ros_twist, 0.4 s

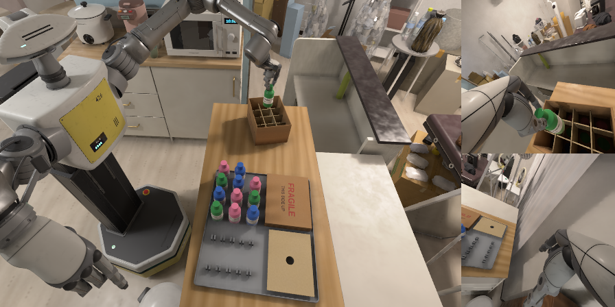R 475 -407 430, 0 0 -100, 98 -20 0, 71, tips 9 -10 133, 17 108 136, 6 47 81, -11 43 72. L 632 469 241, 0 0 -100, -39 -92 0, 10, tips 16 -33 134, 17 -69 135, 7 -48 68, -12 -46 60. Base. Camera 737 -447 900, -19 59 -78, 95 30 0

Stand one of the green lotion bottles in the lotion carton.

right_twist: {linear: {x: 0.000, y: 0.000, z: 0.000}, angular: {x: 0.00, y: 0.00, z: 0.00}}
right_gripper: {position: 0.072}
right_thumb: {thumb_x: 0.000, thumb_y: 0.000, thumb_z: 0.000}
right_index: {index_x: 0.000, index_y: 0.000, index_z: 0.000}
right_middle: {middle_x: 0.000, middle_y: 0.000, middle_z: 0.000}
right_ring: {ring_x: 0.000, ring_y: 0.000, ring_z: 0.000}
left_twist: {linear: {x: 0.003, y: -0.008, z: -0.031}, angular: {x: 0.02, y: 0.00, z: 0.00}}
left_gripper: {position: 0.000}
left_thumb: {thumb_x: 0.000, thumb_y: 0.000, thumb_z: 0.000}
left_index: {index_x: 0.000, index_y: 0.000, index_z: 0.000}
left_middle: {middle_x: 0.000, middle_y: 0.000, middle_z: 0.000}
left_ring: {ring_x: 0.000, ring_y: 0.000, ring_z: 0.000}
cmd_vel: {linear: {x: 0.000, y: 0.000}, angular: {z: 0.000}}
